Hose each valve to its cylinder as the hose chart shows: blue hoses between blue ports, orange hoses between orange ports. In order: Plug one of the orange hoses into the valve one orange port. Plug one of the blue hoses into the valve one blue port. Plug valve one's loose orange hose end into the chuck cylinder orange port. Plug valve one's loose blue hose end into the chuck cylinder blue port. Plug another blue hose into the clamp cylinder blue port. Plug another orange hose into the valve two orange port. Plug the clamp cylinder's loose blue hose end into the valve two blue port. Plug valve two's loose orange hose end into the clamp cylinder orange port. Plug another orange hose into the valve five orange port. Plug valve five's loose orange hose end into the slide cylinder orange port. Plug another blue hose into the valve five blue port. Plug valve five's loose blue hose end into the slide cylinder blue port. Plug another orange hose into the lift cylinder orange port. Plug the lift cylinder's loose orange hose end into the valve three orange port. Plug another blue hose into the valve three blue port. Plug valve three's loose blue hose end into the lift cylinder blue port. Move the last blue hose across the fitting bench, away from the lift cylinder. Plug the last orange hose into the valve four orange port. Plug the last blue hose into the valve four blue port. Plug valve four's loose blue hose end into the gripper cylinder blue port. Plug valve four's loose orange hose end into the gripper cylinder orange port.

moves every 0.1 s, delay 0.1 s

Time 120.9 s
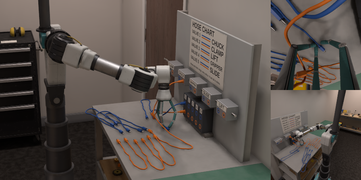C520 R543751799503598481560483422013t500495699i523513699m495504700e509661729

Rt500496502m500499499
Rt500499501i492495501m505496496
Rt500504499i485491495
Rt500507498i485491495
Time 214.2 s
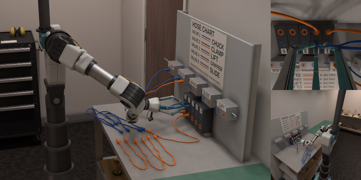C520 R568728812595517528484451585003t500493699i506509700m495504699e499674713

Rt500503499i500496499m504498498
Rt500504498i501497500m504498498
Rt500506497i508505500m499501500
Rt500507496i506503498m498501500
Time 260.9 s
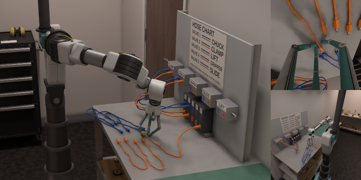C520 R521751773487596524417476550013t500495700i523513699m494505700e495633686

Rt500506497i485491495
Rt500509496i485492494
Rt500511496i487492496
Rt500512496
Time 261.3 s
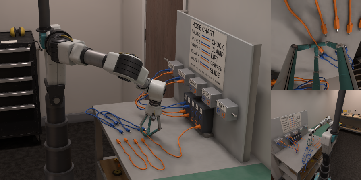C520 R521752773487596524417476550003t500496698i511507696m496505698e495633686

Rt500513496i488492495
Rt500508497i487491495
Rt500505498m505495498
hold
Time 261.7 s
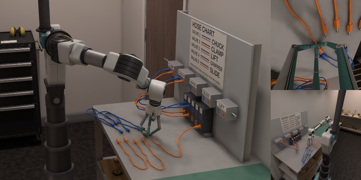C520 R521752773487596524417476550002t500497698i510507697m495505698e495633686

hold
R498496500t500507498
R499491500t500509497
R500481500500502500500t500506498
R503472499500505500500t500503499
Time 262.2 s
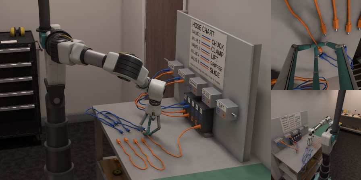C520 R521750773487596524417476550002t500497698i510507697m495504698e495633686

R509464496500512500500
R515459492499519500500t500503499
R522456489499526500500t500503499i486492494
R525455488500529500500
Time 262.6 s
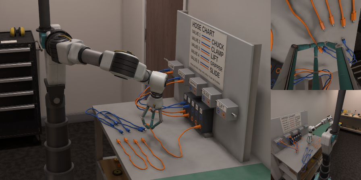C520 R525738771491596526426476562002t500495699i510506697m495503698e491629681

R527455487500531500500e482487482
R529456486500532500500e485487486
R530457486500532500500
R531459486500532500500
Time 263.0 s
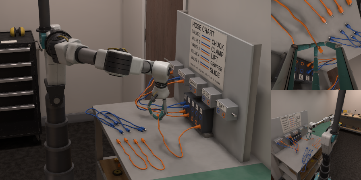C520 R536723767501596528453476585002t500495699i510505697m495503698e486625675

R533460485499532500500
R535462485499532500500
R536464484499532500500
R538466484500532500500e501488503
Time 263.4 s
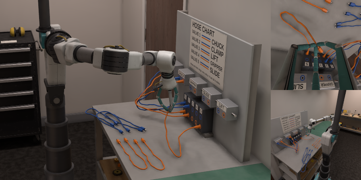C520 R548710761511596525489476596002t500495699i510505697m495503698e483622673

R539469483500532500500
R540472484500532500500
R538479487499532500500
R535486492499532499500
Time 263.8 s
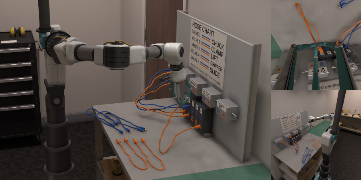C520 R563700754519596519526476594002t500495699i510504697m495503698e484618675

R530494498499530499500
R525500503500528499500
R518502505500523500500
R511502505500517499500i486493494e510497512
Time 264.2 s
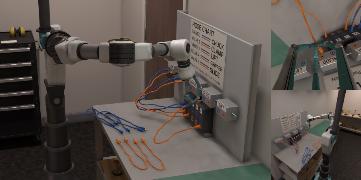C520 R574698753525596511557476579002t500495699i509504697m495503698e489616681

R505500503
R501499502500504499500
hold
hold
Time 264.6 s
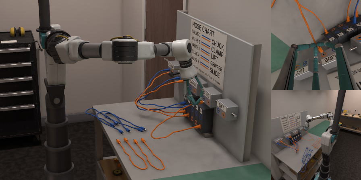C520 R576699753526596508566476572002t500495699i509504697m495503698e492615684

hold
hold
hold
hold
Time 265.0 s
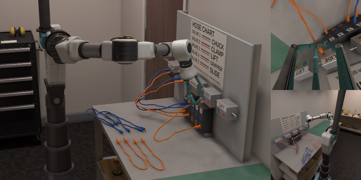C520 R576699754526596508566476571002t500495699i509504697m495503698e492615684

R497498500
hold
hold
hold
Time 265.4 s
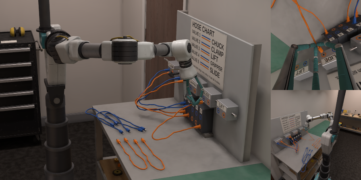C520 R576699753526596508566476572002t500495699i509504697m495503698e492615684

R499499501
hold
hold
hold
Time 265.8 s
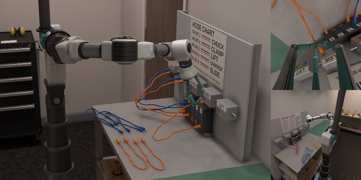C520 R576699753526596508566476572002t500495699i509504697m495503698e492615684

hold
R503499502499501502500
R507499503499501503500
R510499505499502504500
R509499505499502503500
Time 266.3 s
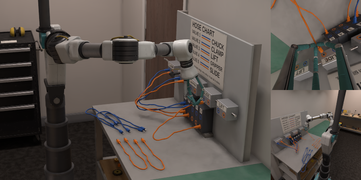C520 R577699754525597507566477571002t500495699i509504697m495503698e493614685

R505499503499502502500
hold
hold
R499498501
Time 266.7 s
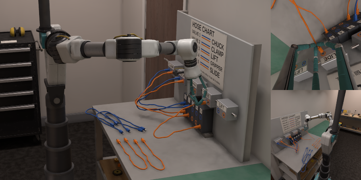C520 R580700754522597506569480570002t500495699i509504697m495503698e496614689

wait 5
R499499500
R500500500
R501501500
R501501501
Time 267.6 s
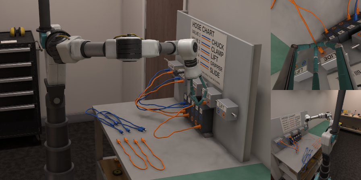C520 R580700754522597506569480570002t500495699i509504697m495503698e496614689

R502501501
R502501502
R502498502
R503496504
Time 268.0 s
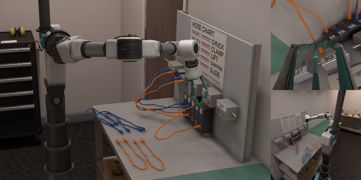C520 R581701754522597506569480570002t500494699i510503697m495502698e496614690

R504494504i485494494
R505493505
R506494505
R507494505
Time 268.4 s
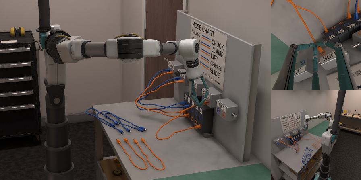C520 R582700755521597506569481570002t500493700i510502697m495501698e497614691

hold
Ri484495494
Rm509500497
Rm513501496
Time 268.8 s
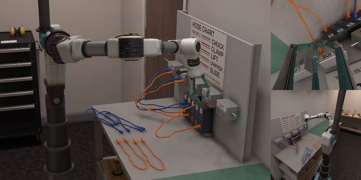C520 R583699756521598506569481570003t500491700i509501696m495500697e498614693

Rm517501494
Rt500496499i501506503m493507502
R500498502501498495500t500490500i506510504m487511503
R498499501502496489500t500490499i506512503m485513503
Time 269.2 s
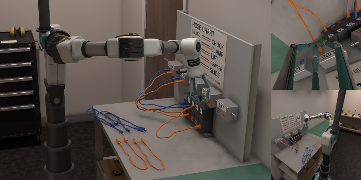C520 R583699756521598506569481570004t500490700i511500697m496500697e498614693

R493502499502492482500t500495500m488512502e478510467
R489503498502490476500t500501500i501500500m498502500e471516459
R488502499502488472500i499497499m503497499e467521457
R488503500502488470500
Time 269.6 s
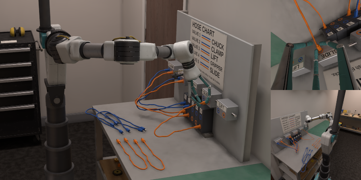C520 R584699756538592509559468574028t500482699i516512700m481513700e492616684

R488504500502489470500m503497500
R489505500501489469500
R490504500500490469500
R492505500499491468500
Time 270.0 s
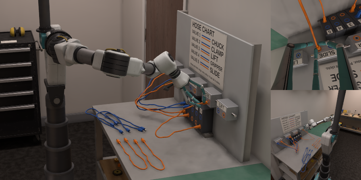C520 R582700756566574517534451580022t500483700i515509699m485509700e482626672

R493505500499491468500
R494507500498492468500
R495507499497493468500
R495507500497494469500e501520503
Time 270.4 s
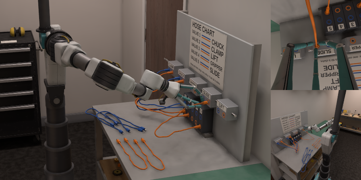C520 R582700756586546524507445583021t500483700i515509699m485508700e475636666

R496505501498495473500
R497503502498496479500
R497501502499498487500
hold
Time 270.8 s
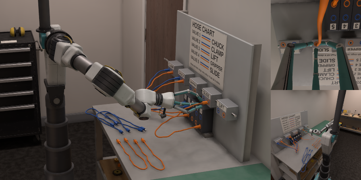C520 R581701756595517528485449585021t500483700i515509699m485508700e476642668

hold
R499498501
hold
hold
hold
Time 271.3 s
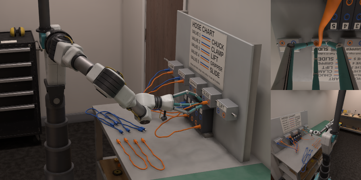C520 R581700756595512528481450585021t500483700i515509699m485508700e477644669

hold
R499498501
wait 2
Rt500508501i492496501m509495500
R499499501
Rt500508500i492495500
Rt500504499
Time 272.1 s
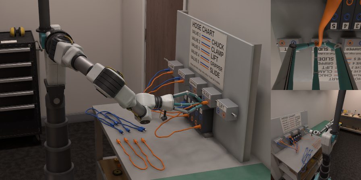C520 R581700756595512528481450585008t500490700i510506700m492505700e477644669

hold
R499498501
hold
hold
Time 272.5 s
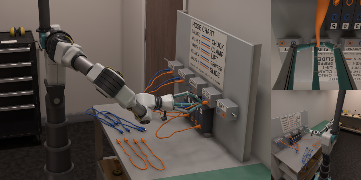C520 R581701756595512528481450585004t500491700i508505700m493504700e477644669

hold
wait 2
R502498502
R505498503
R509497504
